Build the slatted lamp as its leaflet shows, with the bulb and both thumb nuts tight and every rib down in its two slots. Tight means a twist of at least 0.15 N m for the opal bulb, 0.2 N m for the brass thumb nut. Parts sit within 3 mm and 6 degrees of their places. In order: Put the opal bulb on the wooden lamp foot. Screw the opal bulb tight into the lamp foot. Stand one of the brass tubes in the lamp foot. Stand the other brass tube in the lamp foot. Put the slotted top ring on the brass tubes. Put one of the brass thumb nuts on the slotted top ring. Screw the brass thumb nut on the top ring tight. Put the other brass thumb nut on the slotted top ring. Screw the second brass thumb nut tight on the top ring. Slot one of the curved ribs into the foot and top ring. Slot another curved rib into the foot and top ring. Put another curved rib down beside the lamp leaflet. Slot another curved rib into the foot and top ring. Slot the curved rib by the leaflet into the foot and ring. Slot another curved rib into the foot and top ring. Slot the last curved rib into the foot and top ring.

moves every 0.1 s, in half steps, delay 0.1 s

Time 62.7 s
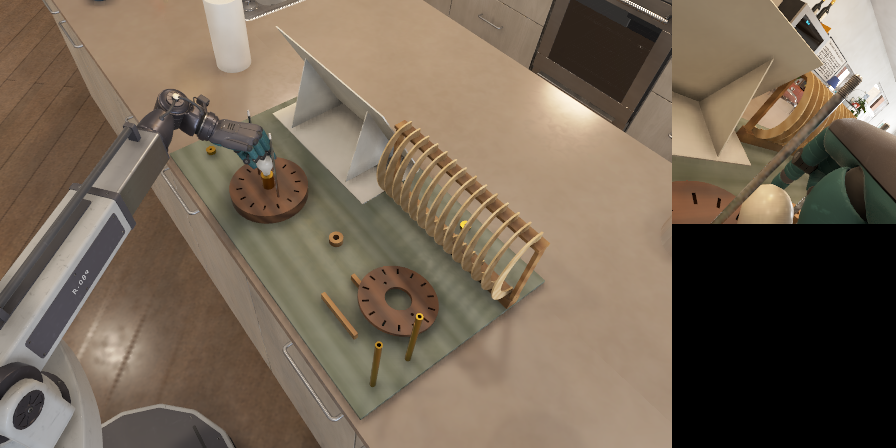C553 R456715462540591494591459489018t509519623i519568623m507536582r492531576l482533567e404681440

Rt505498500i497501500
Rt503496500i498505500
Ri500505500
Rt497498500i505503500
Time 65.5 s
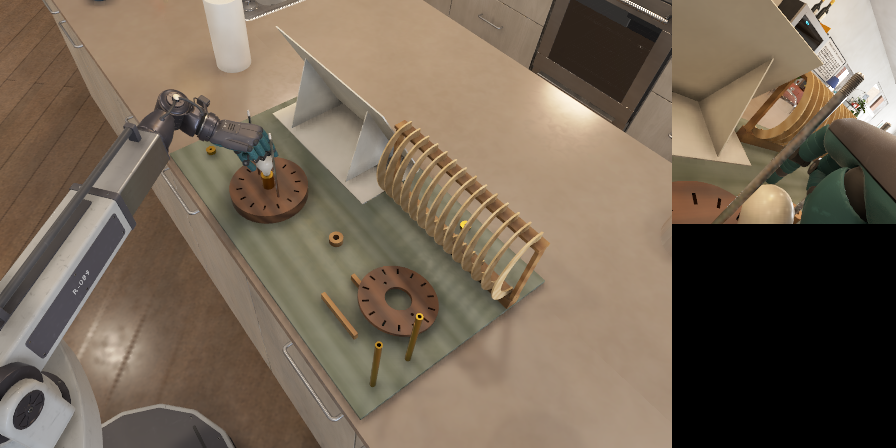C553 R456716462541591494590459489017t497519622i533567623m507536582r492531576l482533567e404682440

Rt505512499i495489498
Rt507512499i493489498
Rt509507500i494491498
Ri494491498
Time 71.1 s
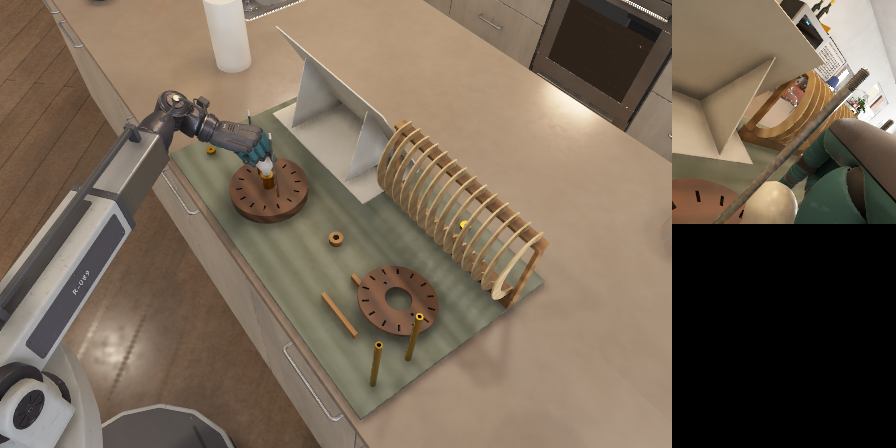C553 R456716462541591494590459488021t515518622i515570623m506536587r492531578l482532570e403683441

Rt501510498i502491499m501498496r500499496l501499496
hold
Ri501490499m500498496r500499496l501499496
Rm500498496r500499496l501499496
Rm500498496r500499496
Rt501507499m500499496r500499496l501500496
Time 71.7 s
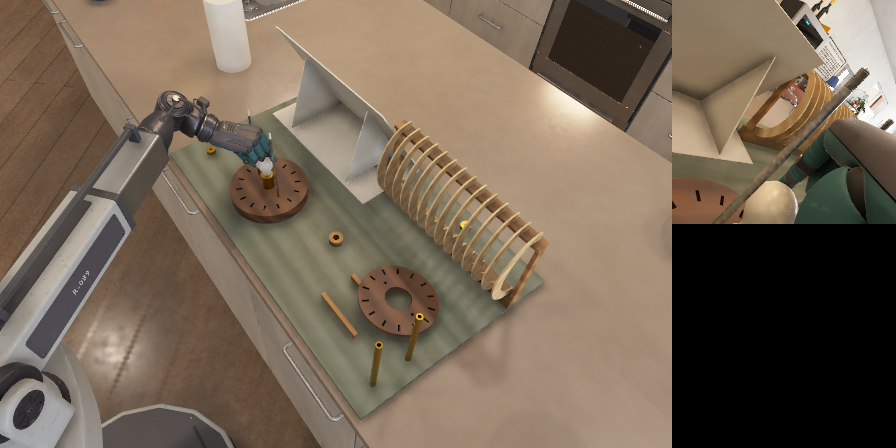C553 R456717462541591494590459488018t515518622i515570623m507533580r492530572l483531563e403683441

Ri501491499m500499496r500499496l501500497
hold
Rt501509499m500499496r500499496l500500498
hold
hold
Rt501508499m500501498r499501498
hold
hold
Rm500500499r500501498
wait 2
Rt501506499i501494499m500500502r500500502l500500501
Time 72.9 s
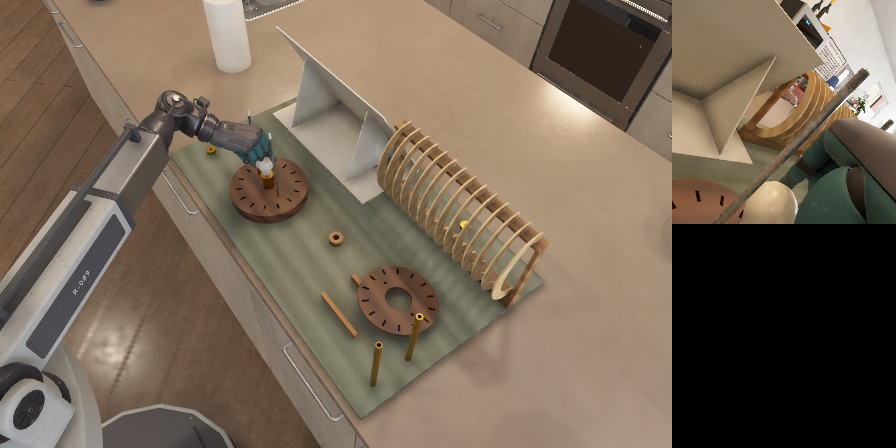C553 R456717462540591494591459489019t515518622i515571623m507533575r492529568l483531559e403683441

Rt500498500i500503500m500501503r500500503l500500502
Rt500496500i501504500m500501504r500500504l500500504
Rt494496500i506503501m500501504r500501504
Rt486500500i513499501m500501504r500501504l500501503
Rt481505500i517494500l500501503
Rt484508500i515492499m500501503r499500502
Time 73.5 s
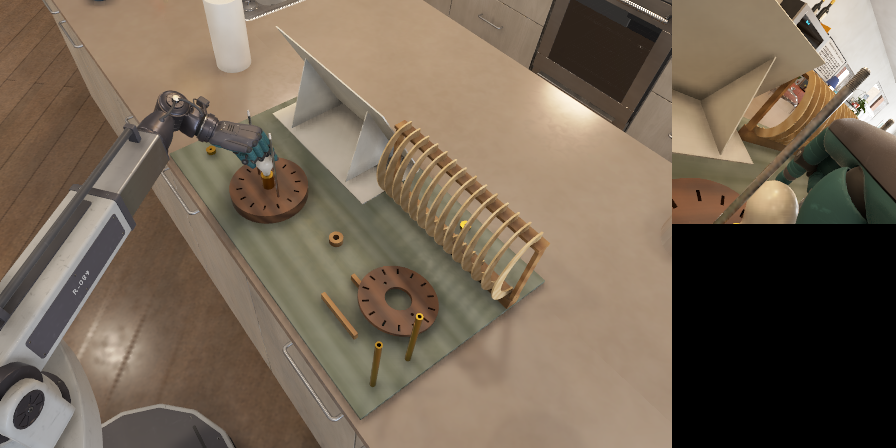C553 R456717462541591494590459489023t506516622i524573624m507534579r492530572l482531563e403683441

Rt493509500i507491499r499500502
Rt502510500i499490499l500500501
Rt507511500i494489499m500501502r500501502l500500501
Rt508507500
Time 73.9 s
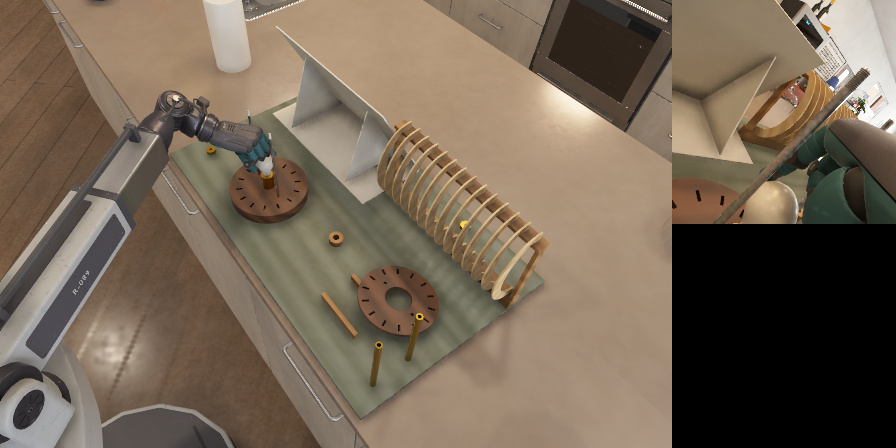C553 R456717462541591494590459488008t497526622i534564623m507535581r491530574l482532565e403683441

Rt507505500i494492499l500500501
Rt508504500i493493499
Rt510503499i492494499
Rt512503499i491494499
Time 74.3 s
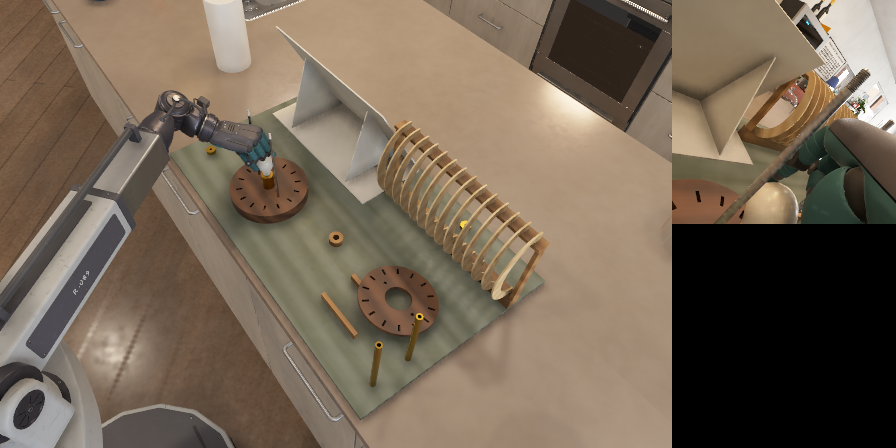C553 R456716462541591494590459489011t499525622i531565623m507536583r491531575l482532566e403683441

Rt513504499i490494498r500500501l500501501
Rt513505499i490493498
Rt512506499i491492498m499500501
Rt511507498i494490498
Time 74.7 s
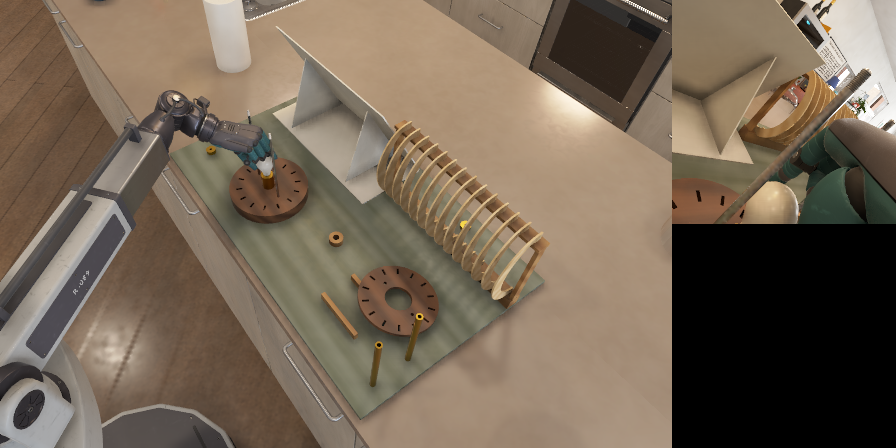C553 R456717462540591494591459489018t508520622i520570624m507536583r491531576l482532567e403683441

Rt506498500i496499500
Rt503496500i498502500
Ri499504500
Rt497497500i503503500
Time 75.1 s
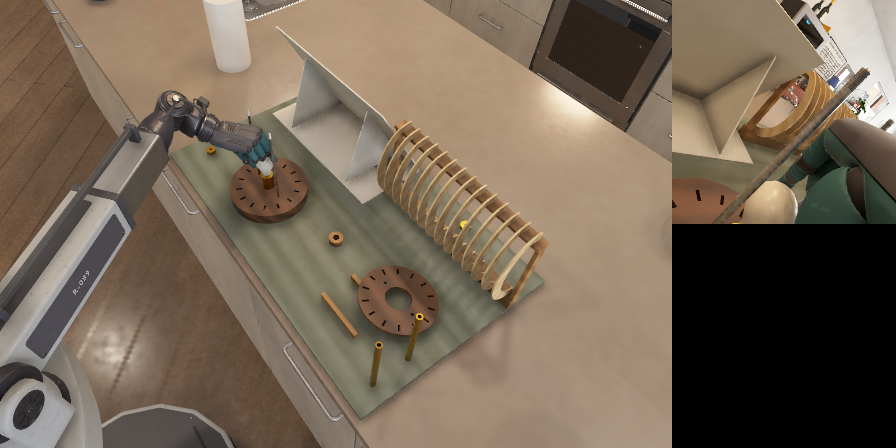C553 R456717462540591494591459489023t515516622i515573623m506536583r491531576l482532567e403683441

Rt489499500i510500501
Rt483504500i517495500
Rt482508500i517492499
Rt490509500i510492499
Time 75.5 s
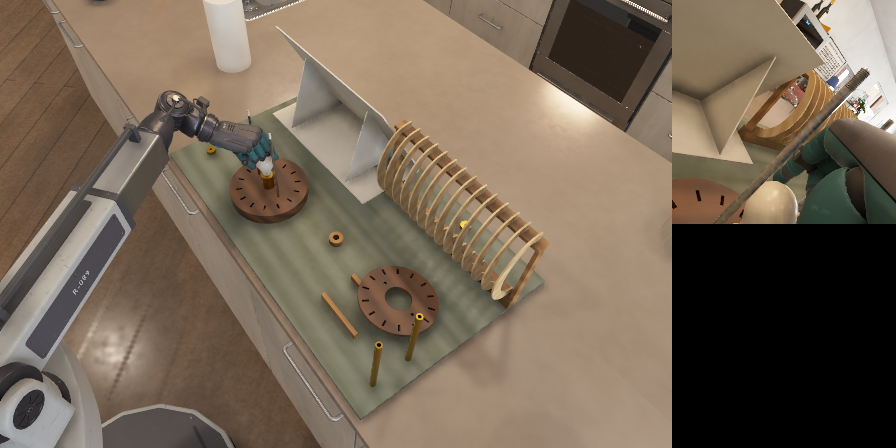C553 R456717462541591494590459489019t499518622i531570623m506536583r491531576l482532567e403683441

Rt498510500i501491499
Rt505510500i495490499
Rt507510499i494489498
Rt507505500i494492499
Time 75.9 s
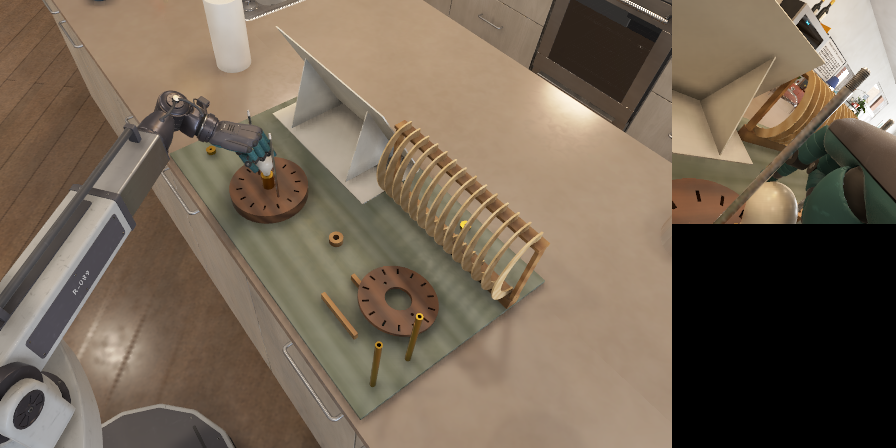C553 R456717462541591494590459488008t496527622i534564623m506536583r491531576l482532567e403683441

Rt508504500i494492499
Rt509503500i492493499
Rt511503499i491494498
Rt513503499i491494498
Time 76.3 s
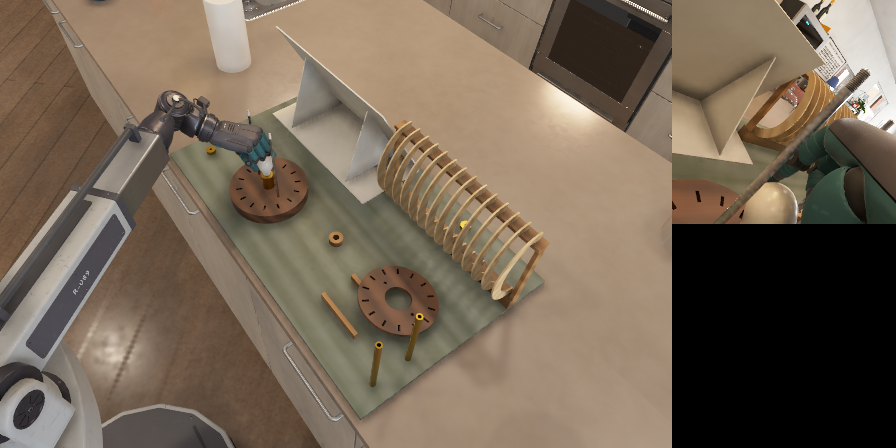C553 R456716462541591494590459489011t499525622i530566623m506536583r491531576l482532567e403683441

Rt514504499i491493498
Rt513505499i491492498
Rt512507498i492491498
hold
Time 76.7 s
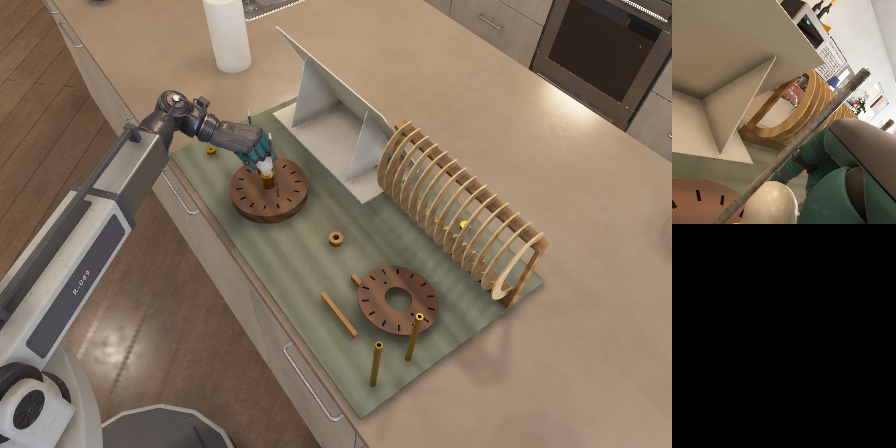C553 R456717462540591494591459489018t510520622i519571623m506536583r491531576l482532567e403683441

Rt504497500i497501500
Rt502496500i499504500
Rt500496500i501503500
Rt493497500i507501501
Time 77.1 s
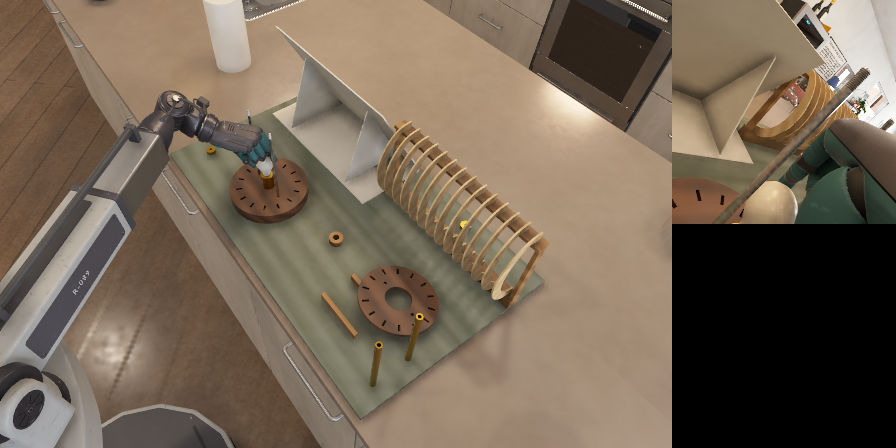C553 R456717462540591494591459489024t515516622i515574623m506536584r491531576l482532567e403683441

Rt485502500i514497500
Rt481506500i518493500
Rt486509500i513492499
Rt495509500i505492499
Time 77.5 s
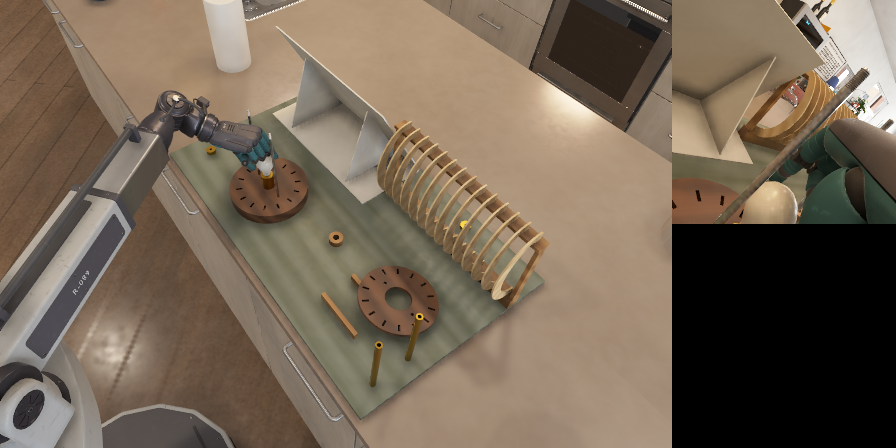C553 R456717462541591494590459489019t498518622i532569623m506536584r491531576l482532567e403683441

Rt503510500i497490499
Rt507511499i494489498
R502502500t507506500i494491499
Rt507505500i494492499
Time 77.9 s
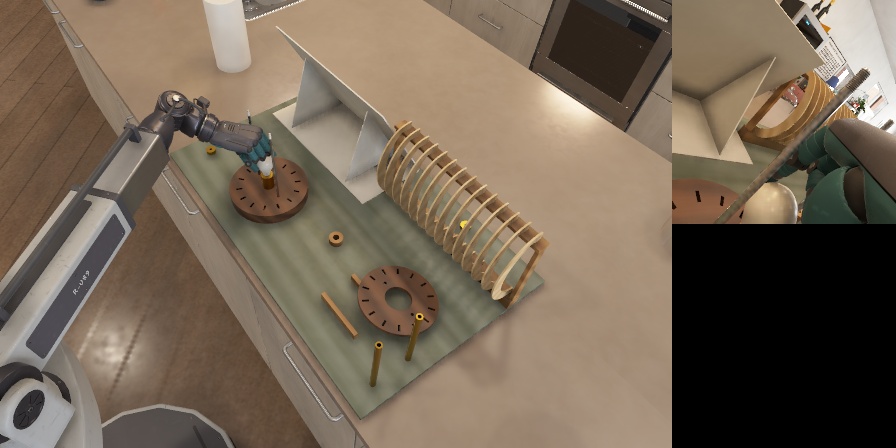C553 R456717462541591494590459488008t497527622i534564623m506536584r491531576l482532567e403683441

Rt509504500i493493499
Rt511503500i492493499
Rt512503499i491494498
Rt513503499i490494498
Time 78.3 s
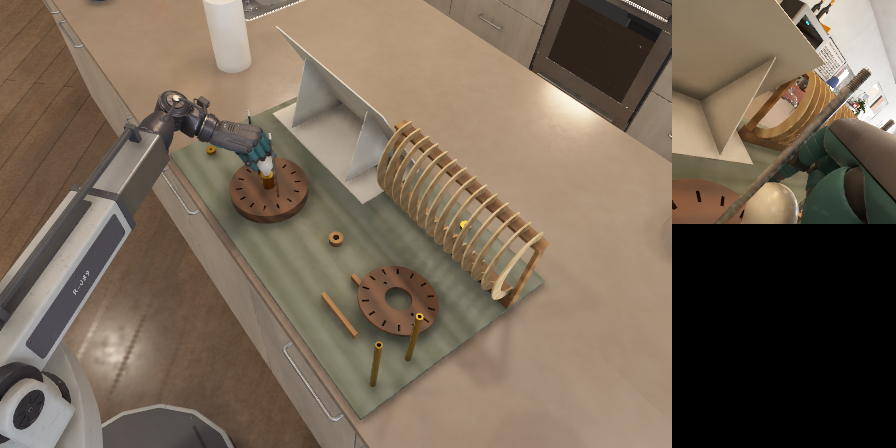C553 R456717462541591494590459489012t500524622i529567623m506536584r491531576l482532567e403683441

Rt514504499i491492498
R502500498t513506499i492491498
Rt511507499i494490499
Rt506498500i496500500
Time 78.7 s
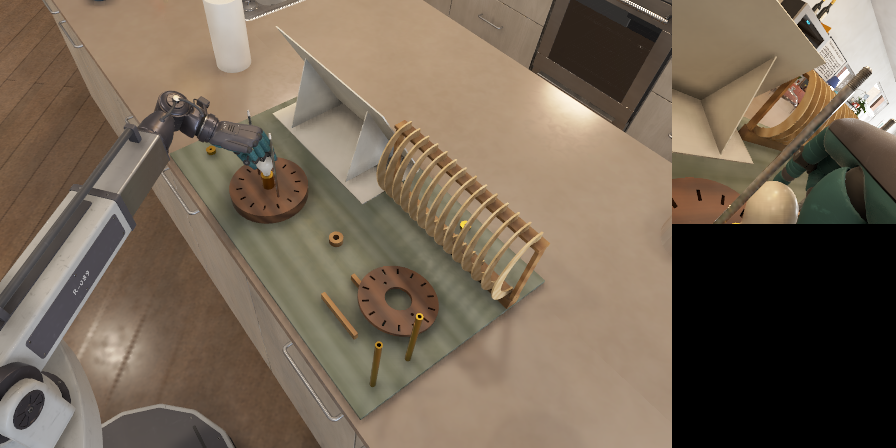C553 R456717462540591494591459489018t511520622i518571623m506536584r491531576l482532567e403683441

Rt503495500i498502500
Ri500503500
Rt496496500i505502501
Rt488500500i512499501
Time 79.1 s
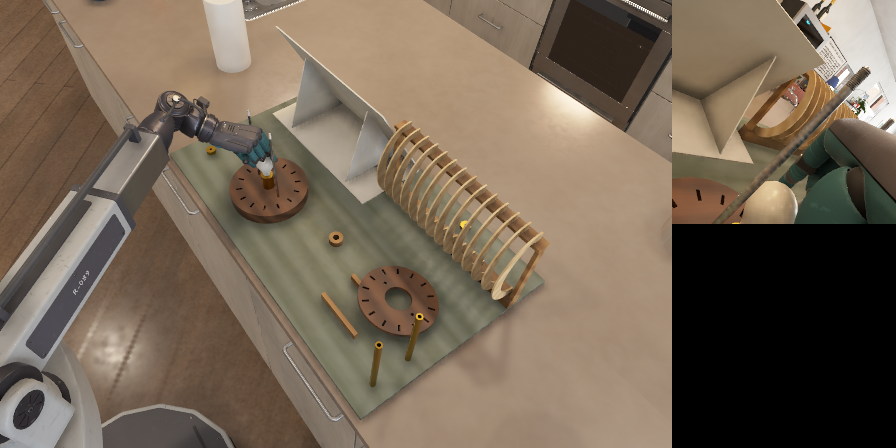C553 R456717462540591494591459489024t515516622i515573623m506536584r491531576l482532567e403683441

Rt482505500i517495500
Rt482508500i515493499
Rt491509500i508492499
Rt500510500i500491499
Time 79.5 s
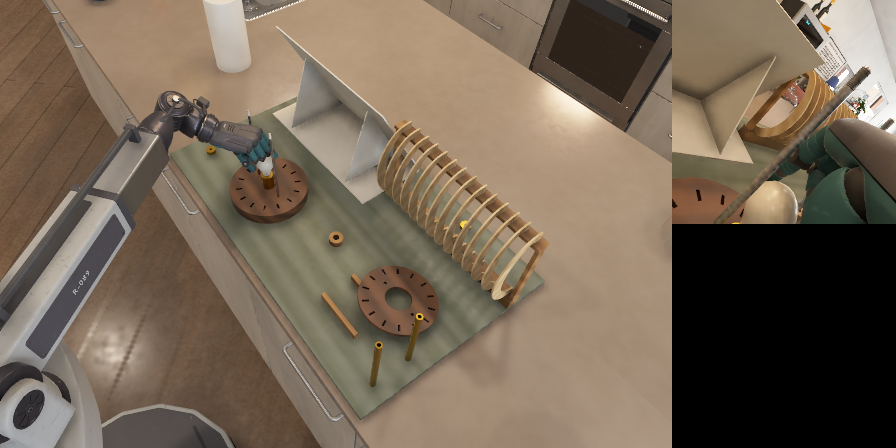C553 R456717462541591494590459489015t494521622i534567623m506536584r491531576l482532567e403683441

Rt506511499i495489498
Rt509508500i494490499
Rt507505500
Rt508504500i493492499
